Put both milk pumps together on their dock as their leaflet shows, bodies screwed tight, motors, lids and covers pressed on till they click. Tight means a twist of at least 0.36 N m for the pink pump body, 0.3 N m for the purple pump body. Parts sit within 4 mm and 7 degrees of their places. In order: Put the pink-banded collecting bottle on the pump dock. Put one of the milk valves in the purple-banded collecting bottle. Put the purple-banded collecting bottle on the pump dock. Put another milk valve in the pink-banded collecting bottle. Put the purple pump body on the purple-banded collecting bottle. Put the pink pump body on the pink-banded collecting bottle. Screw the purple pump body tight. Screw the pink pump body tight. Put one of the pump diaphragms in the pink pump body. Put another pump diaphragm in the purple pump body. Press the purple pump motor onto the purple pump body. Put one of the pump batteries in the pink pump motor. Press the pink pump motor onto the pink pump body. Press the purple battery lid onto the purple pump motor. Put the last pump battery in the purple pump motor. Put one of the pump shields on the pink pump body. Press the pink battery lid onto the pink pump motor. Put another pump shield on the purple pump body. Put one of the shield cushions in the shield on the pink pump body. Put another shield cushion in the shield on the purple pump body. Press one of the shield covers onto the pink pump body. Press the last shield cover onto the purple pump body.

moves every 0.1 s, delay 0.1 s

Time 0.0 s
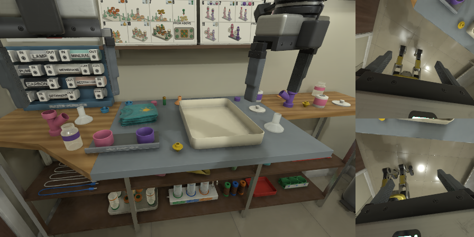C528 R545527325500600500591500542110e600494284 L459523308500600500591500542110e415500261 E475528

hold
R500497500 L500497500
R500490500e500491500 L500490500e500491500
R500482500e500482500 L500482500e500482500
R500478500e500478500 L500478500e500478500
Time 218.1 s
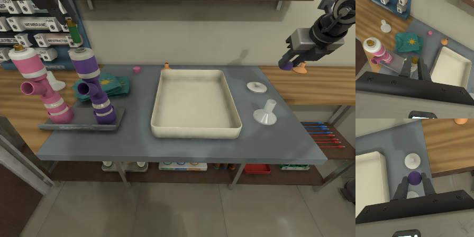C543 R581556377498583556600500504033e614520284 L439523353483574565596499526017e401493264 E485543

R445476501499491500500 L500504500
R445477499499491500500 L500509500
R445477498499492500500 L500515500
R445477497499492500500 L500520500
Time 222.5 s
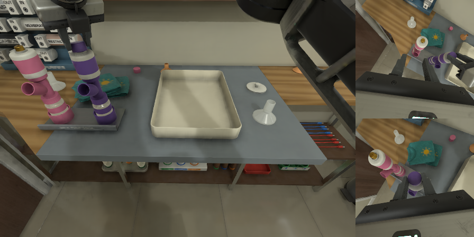C543 R437535354461581545576500565033e527500308 L400511327484582555596501528042e381498238 E485543

R500508500
R500504500
R500497499498500497500
R500489499
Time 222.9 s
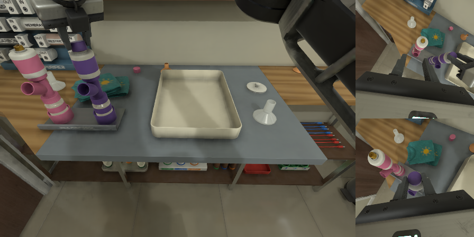C543 R438535354463582543576500565033e526499307 L400511327484582555596501528042e381497238 E485543

R499483500499500499500
R499482500499500499500
R500485500
R500489500
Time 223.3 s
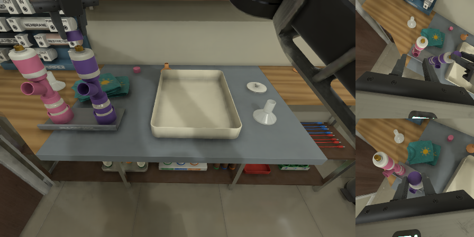C543 R437528354465583542576499565033e523497305 L400511327484582555596501528042e381497238 E485543

hold
hold
R500500500
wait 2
R500498500503500502500
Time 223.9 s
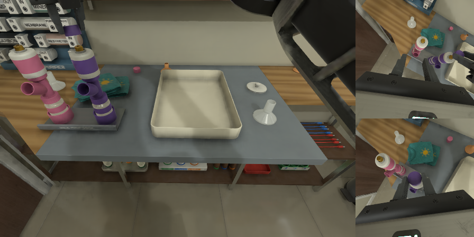C543 R438527354465583542576499565033e522497305 L400511327484582555596501528042e381497238 E485543

R501497499507500505500
R502498498508500507500
R503500498507500507500
R502502498504500504500
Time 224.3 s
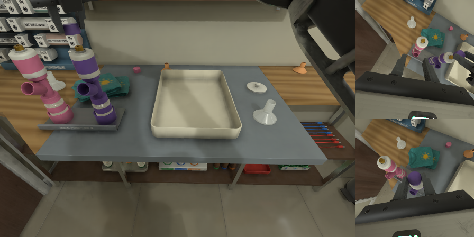C543 R438526353458576550576499565033e531495307 L400511327484582555596501528042e381497238 E485543

R500501499
L500500500
hold
hold
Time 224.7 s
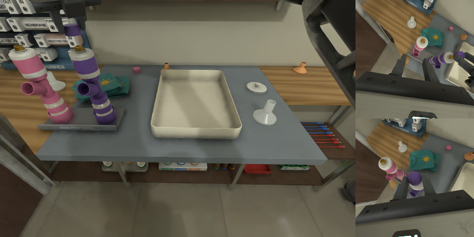C543 R438526353457574552576499565033e532494307 L400511327484582555596501528042e381497238 E485543

R500502500
R500505500501500500500
R501508500
R501510499
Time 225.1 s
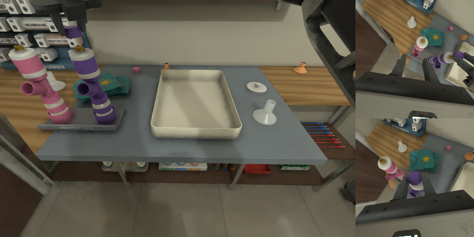C543 R438528353457573552576499565033e532495307 L400511327484582555596501528042e381497238 E485543

R500513500500500501500
R500515500
R500514500
R500511499
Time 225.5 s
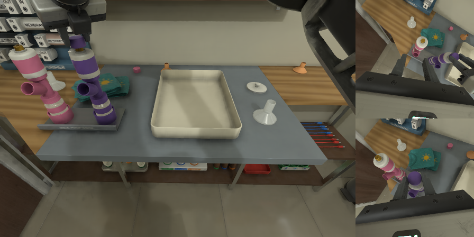C543 R438534353456573552576499565033e533497309 L400511327484582555596501528042e381497238 E485543

R500509500
R501508500
R500509500
R500508500
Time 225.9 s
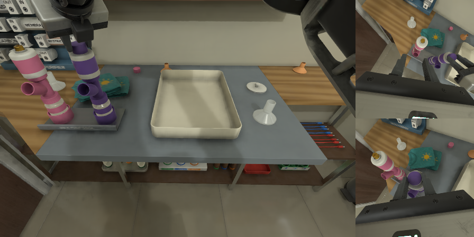C543 R438536353455572553576499565033e533498309 L400511327484582555596501528042e381497238 E485543

hold
R500508501
hold
hold
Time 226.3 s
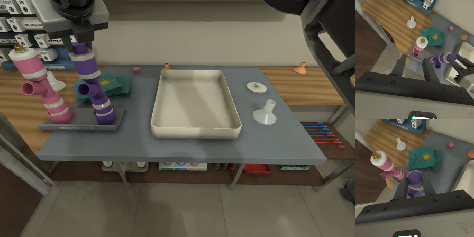C543 R438536353455572553576499565033e534498309 L400511327484582555596501528042e381497238 E485543

R500504500499500498500
R500501499498500498525
R501500500
hold
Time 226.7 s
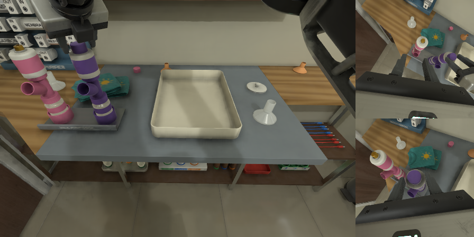C543 R439536352457574552576499565058e533498309 L400511327484582555596501528042e381497238 E485543

hold
R500498500
R501491499
R504483497
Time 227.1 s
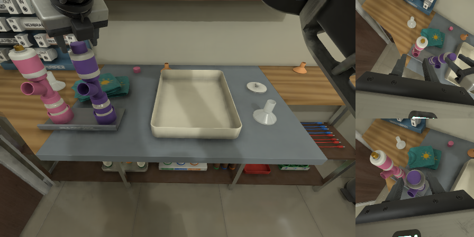C543 R439534352457574552576499565058e533497309 L400511327484582555596501528042e381497238 E485543

R514480494499501500500
R526482492498502500494
R540493491497502500500
R550504490496503500500e549493500
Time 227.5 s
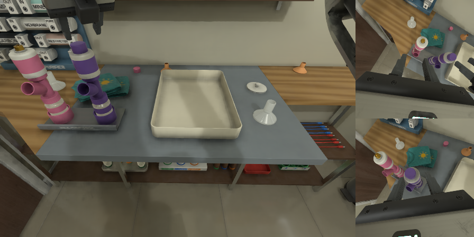C543 R450528349458575551578501563052e544493309 L400511327484582555596500528042e382497238 E485543

R555511492495504500500
R557514494494505500500
R557517496492506500500
R557519497491507499500
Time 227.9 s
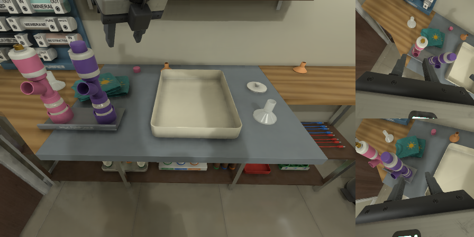C543 R475533346461579547582507557052e567494308 L400511327484582555596501527042e381497238 E485543

R556521499491507499500e545512492
R556522502491508499500e543514490
R556524504490510499500e539517489
R555526506488511499500e535519489
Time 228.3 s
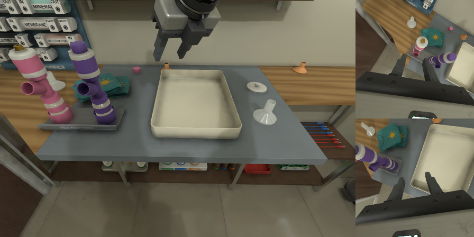C543 R500542347467585541589513544052e587500304 L400511327484582555596501528042e381497238 E485543

R554525507488511498500e531518488
R554525508488512498500e528517487
R554525508488514498500e523516488
R554525508488515497500
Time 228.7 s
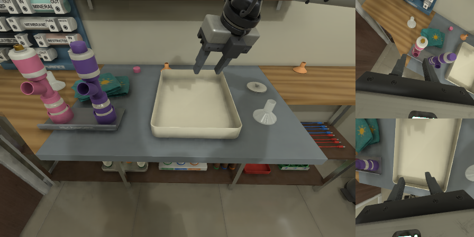C543 R524554350475592530595518524052e600508298 L400511327484582555596501528042e381497238 E485543

R554524508487515496500
R555522508487516495500
R555522507488517495500
R555521506489518494500e508506493
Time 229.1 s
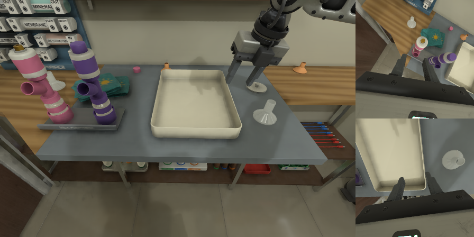C543 R548564353487598516599514497052e606515294 L400511327484582555596501528042e381497238 E485543

R556518505489518493500
R554515504489517493500
R545513502491514494500
R533509501494510495500
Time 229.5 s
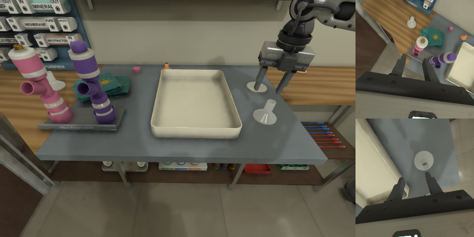C543 R571571355498600501596502471052e608517292 L400511327484582555596501528042e381497238 E485543

R517504501497505497500
hold
R500500500
hold
hold
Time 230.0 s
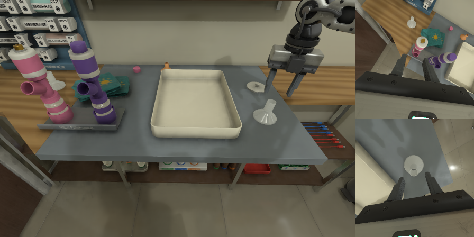C543 R575572355501600499594499467052e608517292 L400511327484582555596501528042e381497238 E485543

hold
R499506501501500500500 L500500500500500500540
R499513501 L500500500500500500540
R499519501501501501500 L500500500500500500540
R499521501 L500500500500500500520
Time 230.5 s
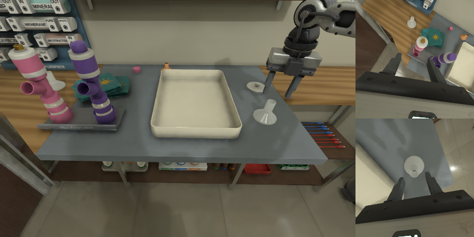C543 R575576355501600500594499467052e609519292 L400511327484582555596501528090e382497238 E485543

R499521500
R500519500
R500514500e499500501
R500509500500500500460
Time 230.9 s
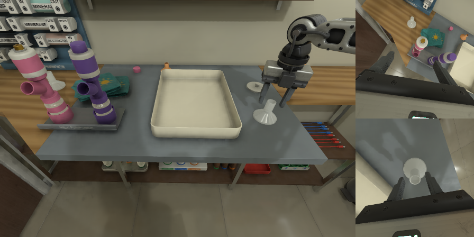C543 R575585355500600500594500466052e609520292 L400511327484582555596501528100e381497238 E485543

R500504500500500500460
R500501500500500500460
R500500500500500500490
R500500500500500500490
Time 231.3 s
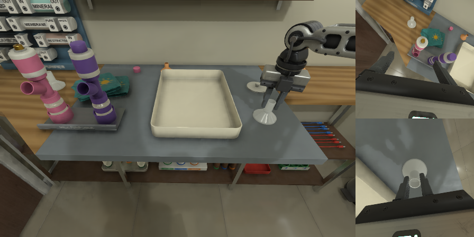C543 R575586356500600500594500466026e608520292 L400511327484582555596501528100e382497238 E485543

R500500500500500500490
R500499500
R500494500
R500487500
R499477500
R498468500500499500500
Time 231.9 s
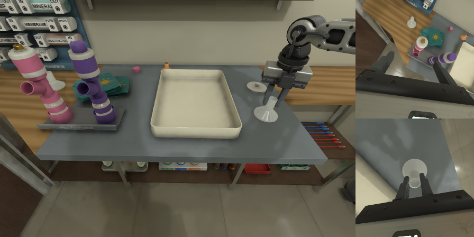C543 R575580355500600500594500466026e609519292 L400511327484582555596501528100e381497238 E485543

R492463503500495500500
R484463506500490500500
R472466510500485499500
R464469514500480499500
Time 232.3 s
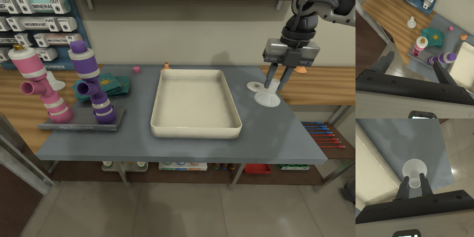C543 R568564358500600501598500480026e604514296 L400511327484582555596501528100e381497238 E485543

R460472515500478500500e469480521
R461475515500478500500
R467479512500481500500
R475485509500486500500
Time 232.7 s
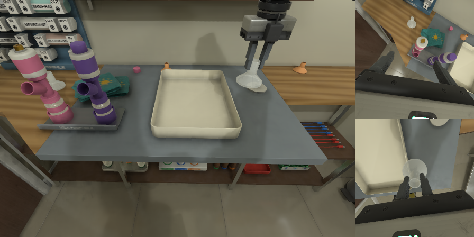C543 R551553364500600500599500512026e590507304 L400511327484582555596501528100e382497238 E485543

R487492505500493500500
hold
R500500500
hold
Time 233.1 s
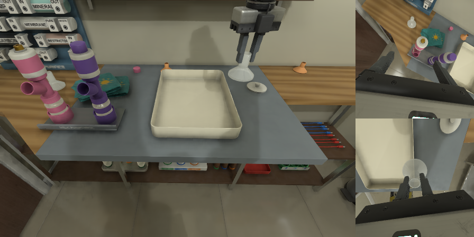C543 R548551365500600500598500518026e587506306 L400511327484582555596501528100e381497238 E485543

hold
B503500507
B508500519
B513500532
R498500501500499500500 L498501501 B518501543
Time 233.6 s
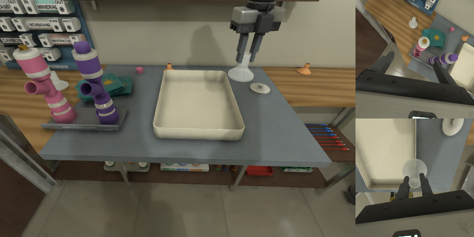C543 R548551366500600500598500518026e585506308 L400511327484582555596501528100e381497237 E485543

B522501554
B526502563
R499500501 L499500499 B529502569
B530502572
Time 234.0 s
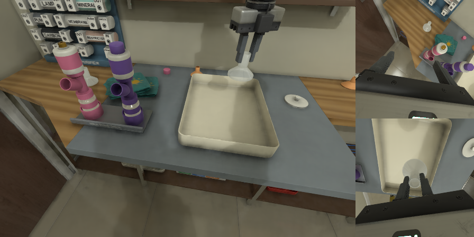C543 R547551366500600500598500519026e584506310 L400511327484582555596501528100e380497236 E485543

R499500500 B530502573
L500500500 B530502572
B528502569
B526502564
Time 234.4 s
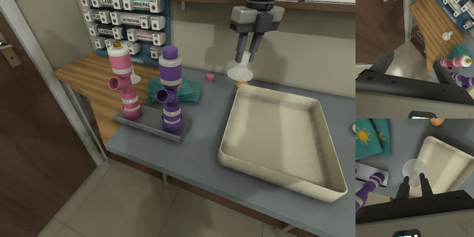C543 R547551366500600500598500519026e584506310 L400511327484582555596500528100e380498236 E485543

B523501555
B519500545
L502500500 B513500534
R502500499 B508501521
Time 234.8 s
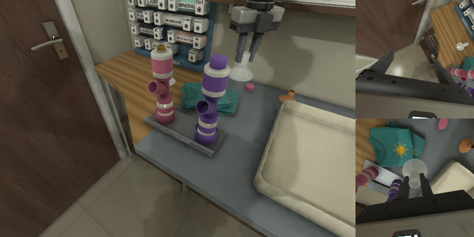C543 R547551366500600500598500519026e586506307 L400511327484582555596500527100e381497237 E485543

L501499500 B503500508
R502500499
hold
hold
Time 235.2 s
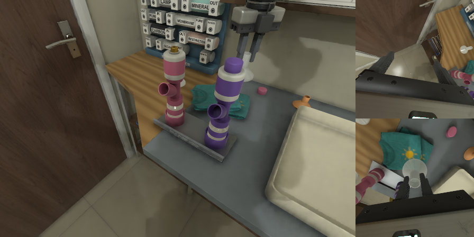C543 R548551365500600500598500519026e587506306 L400511327484582555596501527100e381497238 E485543

hold
L500500500
hold
hold
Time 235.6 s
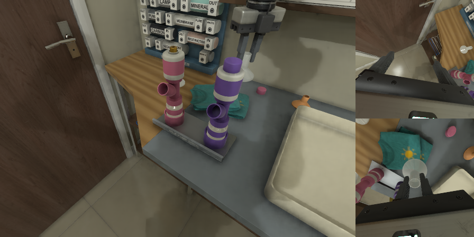C543 R548551365500600500598500519026e587506306 L400511327484582555596501528100e381497238 E485543

hold
R491492496498500507500 L512499498501505496500
R481483492496499514500 L526497497503512491500
R473474488495499521500 L537497495505517487500
R467467485493499526500 L545497494506521483500
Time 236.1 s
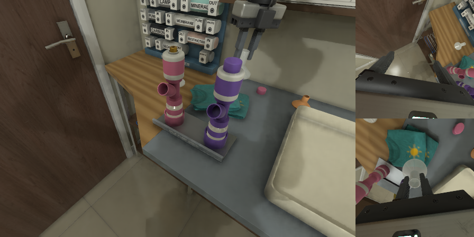C543 R542546363486599496597515520026e588506305 L408510326498581559598491516100e380500237 E485543

R465461482493499528500 L550497492507523482500
R464457479493499529500 L550499492508523482500e492516494
R465456477493499529500 L551500492509523481500e492517494
R465456477493499529500 L551501492510523481500
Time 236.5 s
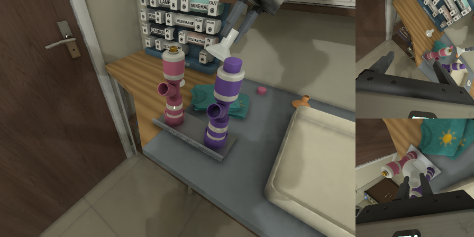C543 R527528355446583486581556517026e592508304 L429509323539569561592466480100e376507235 E485543

R466458475493499530500e512507495 L550502492511522481500
R467461472493499530500 L551503493512522481500
R469468469493499530500 L552503494512521480500
R470477467493499529500 L552503496513520480500
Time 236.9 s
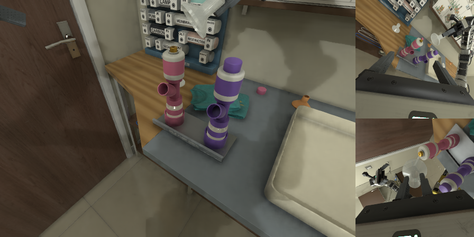C543 R512510343416550478549587511026e598513301 L452510320574543551567449446100e374517238 E485543

R473491465493499528500 L551503498513519480500
R476503466494499527500 L549502499513518481500
R482512472495500522500e510519493 L541500501511515484500e516541536
R488515479497500515500e510517491 L530499502508510488500e517538529
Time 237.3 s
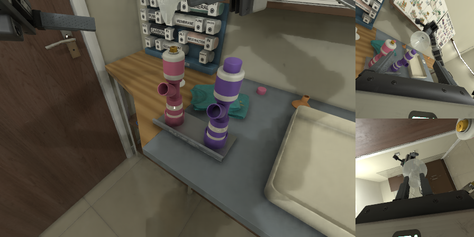C543 R500507328404510474510600502026e606524296 L474511319594510532532448421100e379533252 E485543

R494510488499500507500 L516500501505505493500
L505500500
R500500499500500500500
hold
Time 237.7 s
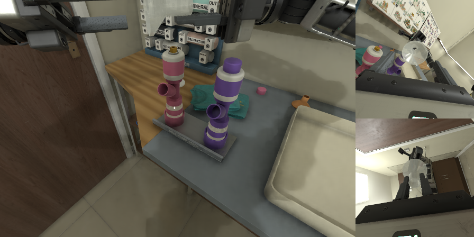C543 R498511324403500474500600500026e607527295 L480511319597500526522450416100e382539256 E485543

L501500500
L504500501
L508500502e504503506
L513501503e507505510
